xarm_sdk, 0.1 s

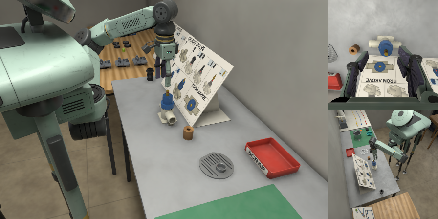R 555 25 205, 0 0 -100, 28 96 0, 66. Base. Camera 58 -619 611, 51 65 -56, 80 -60 2
arm.set_servo_cartesian([555.1, 24.7, 205.1, -179.9, 0.0, 164.0])
arm.set_gripper_position(467)
base.move(0.0, 0.0, 0.0)

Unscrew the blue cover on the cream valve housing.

arm.set_servo_cartesian([558.1, 24.9, 204.1, -179.9, 0.0, 163.5])
